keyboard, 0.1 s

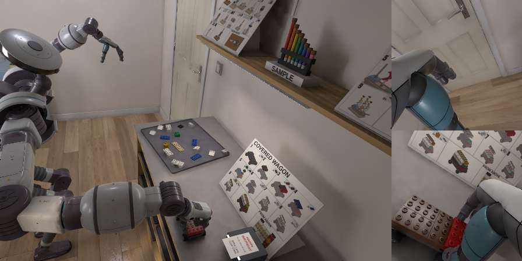R 89 805 571, 0 100 0, 94 0 34, 36, tips 23 20 153, 22 97 154, 9 56 78. L -548 537 1705, 0 100 0, -78 0 -62, 119, tips 21 14 152, 30 -130 154, 6 -130 154. Camera 866, 6 53 84, 99 -11 0

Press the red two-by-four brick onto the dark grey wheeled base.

R> f1 x15
